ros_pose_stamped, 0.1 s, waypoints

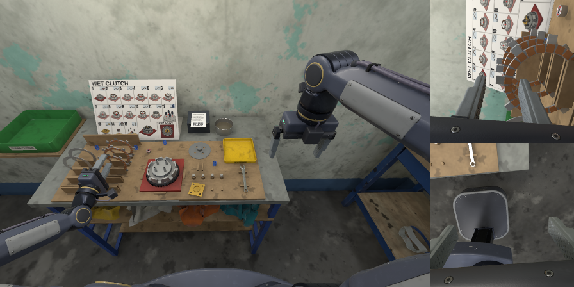R 389 -217 337, 0 0 -100, 0 -100 0, 110. L 527 416 137, 100 -3 -3, -3 0 -100, 39. Base. Camera 53 1 723, 70 -1 -72, -1 -100 0
right_pose: {position: {x: 0.3895, y: -0.2165, z: 0.3374}, orientation: {x: -1.000, y: 0.001, z: 0.001, w: 0.000}}
right_gripper: {position: 0.1100}
left_pose: {position: {x: 0.5268, y: 0.4164, z: 0.1375}, orientation: {x: -0.500, y: 0.514, z: -0.498, w: 0.487}}
left_gripper: {position: 0.0393}
base: {forward: 0.0000, left: 0.0000, turn_left: 0.000}

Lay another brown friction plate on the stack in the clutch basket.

right_pose: {position: {x: 0.3896, y: -0.2173, z: 0.3372}, orientation: {x: -1.000, y: 0.001, z: 0.000, w: 0.000}}
left_pose: {position: {x: 0.5254, y: 0.4207, z: 0.1330}, orientation: {x: -0.500, y: 0.502, z: -0.501, w: 0.497}}
base: {forward: 0.0001, left: -0.0009, turn_left: 0.000}
